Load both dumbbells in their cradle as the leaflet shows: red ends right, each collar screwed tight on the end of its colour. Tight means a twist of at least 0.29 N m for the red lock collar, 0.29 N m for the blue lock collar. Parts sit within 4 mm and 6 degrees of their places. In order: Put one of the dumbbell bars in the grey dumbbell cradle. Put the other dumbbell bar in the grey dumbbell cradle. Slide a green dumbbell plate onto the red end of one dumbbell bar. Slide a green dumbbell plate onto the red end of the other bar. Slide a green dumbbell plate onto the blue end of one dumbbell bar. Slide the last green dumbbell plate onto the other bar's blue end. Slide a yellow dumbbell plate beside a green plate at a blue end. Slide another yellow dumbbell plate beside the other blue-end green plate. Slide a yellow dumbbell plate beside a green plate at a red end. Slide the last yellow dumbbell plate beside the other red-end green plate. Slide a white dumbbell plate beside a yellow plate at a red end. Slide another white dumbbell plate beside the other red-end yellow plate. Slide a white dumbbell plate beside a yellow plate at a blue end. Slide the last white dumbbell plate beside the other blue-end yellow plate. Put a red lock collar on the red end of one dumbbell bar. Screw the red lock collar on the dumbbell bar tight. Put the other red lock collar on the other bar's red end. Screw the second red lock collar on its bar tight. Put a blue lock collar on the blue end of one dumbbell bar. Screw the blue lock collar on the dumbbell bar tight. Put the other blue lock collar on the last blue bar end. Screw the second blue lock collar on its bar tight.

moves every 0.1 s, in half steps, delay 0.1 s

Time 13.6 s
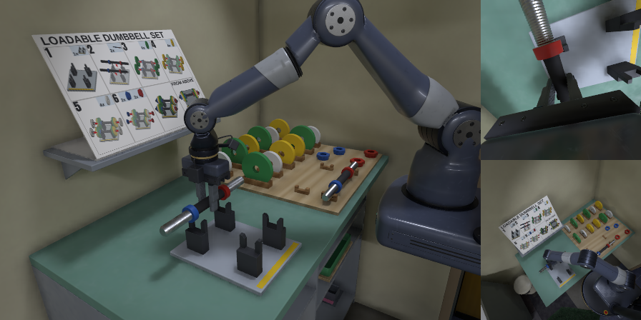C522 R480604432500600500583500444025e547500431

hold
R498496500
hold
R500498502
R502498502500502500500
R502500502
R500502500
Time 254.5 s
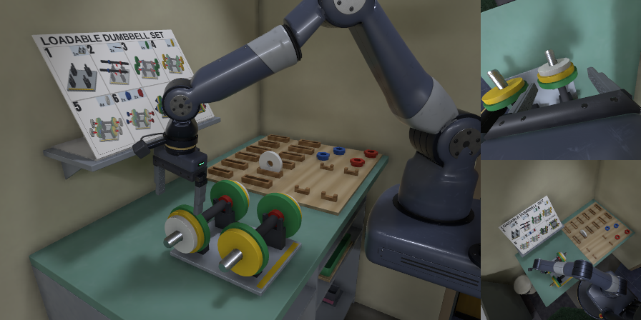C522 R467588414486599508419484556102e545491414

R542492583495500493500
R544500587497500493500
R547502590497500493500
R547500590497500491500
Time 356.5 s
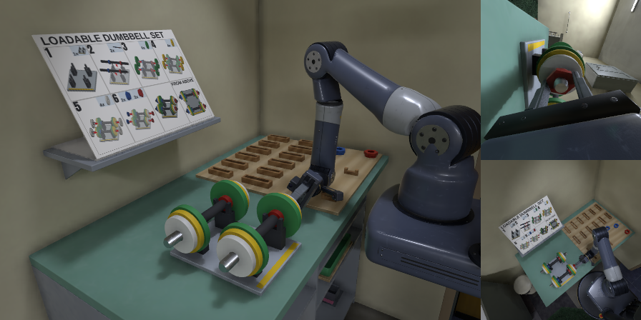C522 R529608436444500417531407479046e558525487

hold
hold
R495502503502502500515
hold
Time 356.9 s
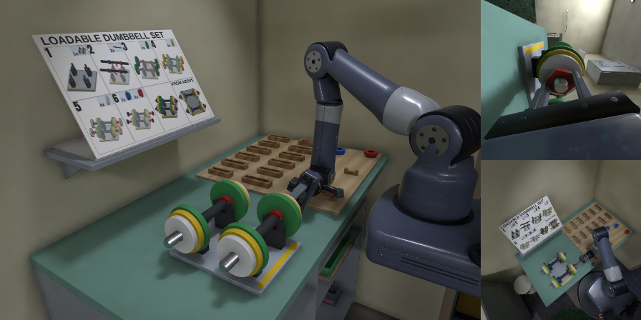C522 R529608436444500417528406481046e558525487

hold
hold
R498504498503500505500
R498504498525500536500
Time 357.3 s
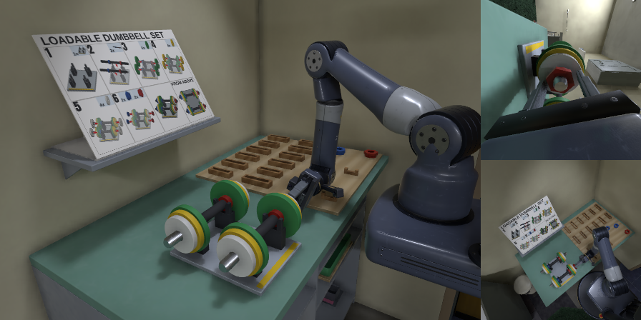C522 R529608437444501417528406480061e558524487

R496504499547500568500
R496504499556500583500
R496502499560498586500
R498502500558498585500
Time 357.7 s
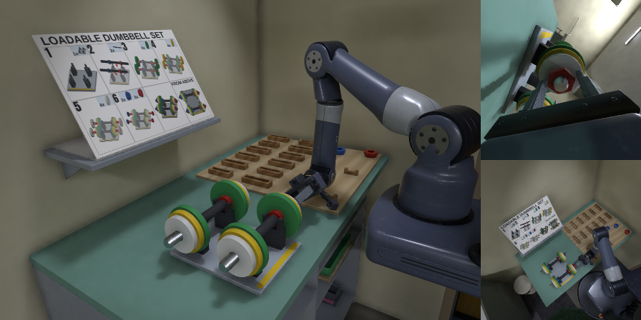C522 R529608437443500417567442454061e558524487

R498504500558500585500
R498504500558500587500
R496504499560500586500
R496504499560500586500
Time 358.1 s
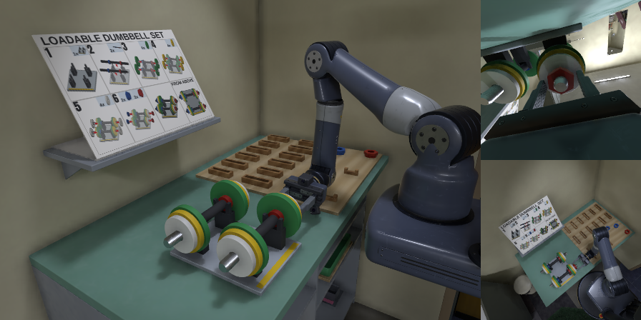C522 R529608437444500417581517444061e558524487

R496502499558498585500
R498502500558498585500
R498504500560500588500
R498504500560500586500
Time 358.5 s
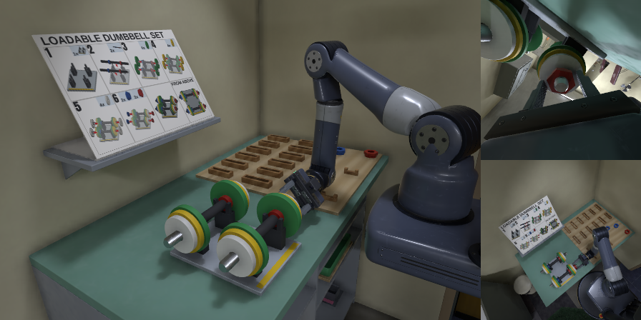C522 R529608437444500417548582468061e558524487

R496504499560498586500
R496502499560498586500
R496504499555500581500
R498504500533500549500
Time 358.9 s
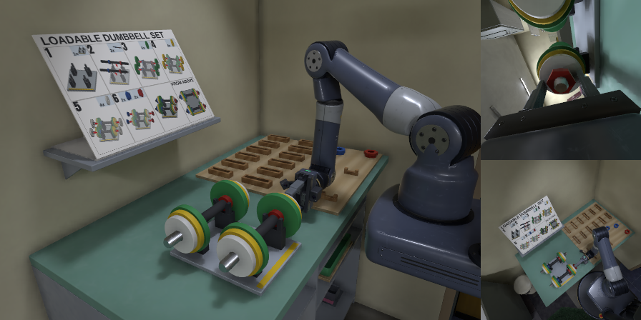C522 R529608437444501417487599510061e558524487

R498504502511500518500
hold
R496502499500500498460
R496502497500500498460
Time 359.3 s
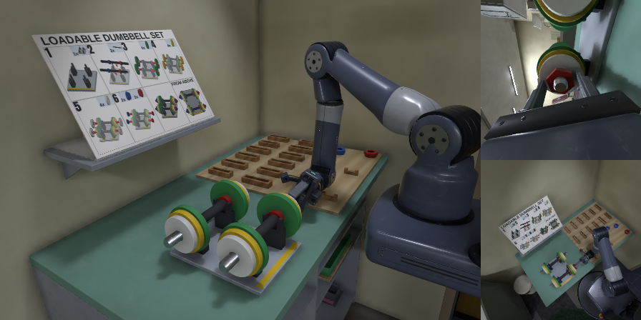C522 R529608437443500418472594520061e558525487

R498504500500500500460
R498504500500500500460
R498504500500500500490
R498504500500500500490
